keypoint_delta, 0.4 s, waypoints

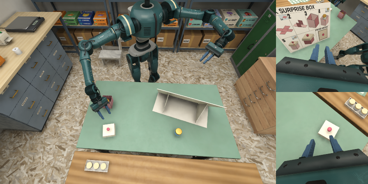R -248 829 345, 32 82 -47, -65 -17 -74, 49. L 444 638 665, -64 64 -42, -55 1 84, 20. Base. Camera 1805, -2 84 54, 100 3 0

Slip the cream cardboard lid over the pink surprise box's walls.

R515534483489475438462488487 L500500500
